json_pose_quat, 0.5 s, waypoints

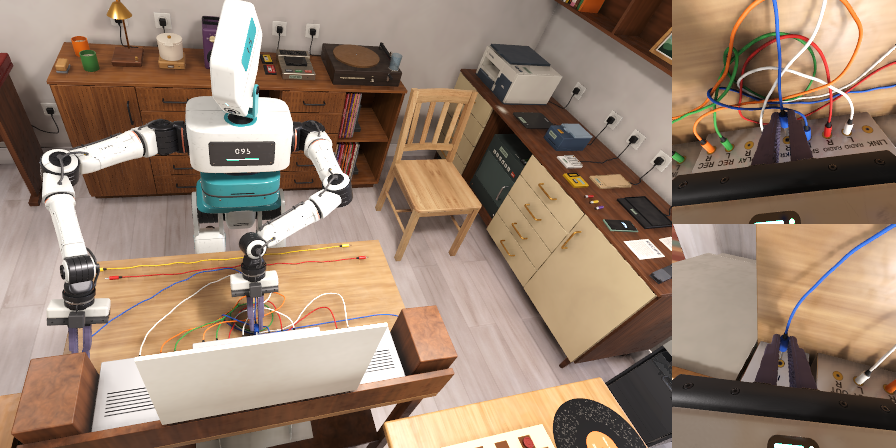R 635 -450 50, 42 -14 -90, 0 99 -16, 14. L 603 2 50, 42 1 -91, 0 100 1, 13. Base. Camera 1222 -79 1151, -65 27 -71, 23 96 16
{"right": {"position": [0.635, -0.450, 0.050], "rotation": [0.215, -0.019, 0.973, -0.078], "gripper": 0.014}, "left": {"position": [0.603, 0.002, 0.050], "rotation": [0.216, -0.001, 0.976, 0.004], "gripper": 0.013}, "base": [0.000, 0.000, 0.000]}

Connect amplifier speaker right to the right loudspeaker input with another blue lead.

{"right": {"position": [0.640, -0.450, 0.054], "gripper": 0.000}, "left": {"position": [0.608, 0.001, 0.053], "rotation": [0.217, -0.002, 0.976, 0.004], "gripper": 0.000}}
